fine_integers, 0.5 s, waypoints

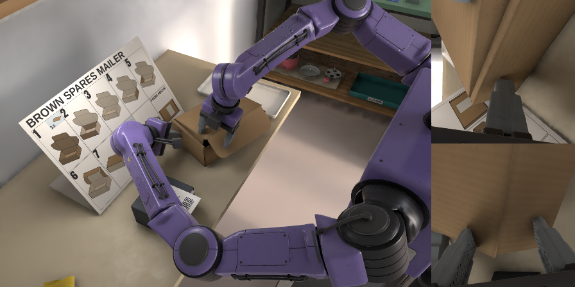R 514 70 107, 24 2 -97, -97 -10 -24, 70. L 640 102 63, 9 -78 -62, -7 62 -78, 0. Base. Camera 105 604 794, 41 -54 -73, -81 -59 -2
51392,7042,10684,-21981,19822,-2464,7040,63955,10201,6287,-1620,27773,-13439,0,0,0,0

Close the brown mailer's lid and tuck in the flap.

51044,7076,9491,-23880,21496,1013,7725,63967,10206,6267,-1622,27775,-13441,0,-6,0,-3
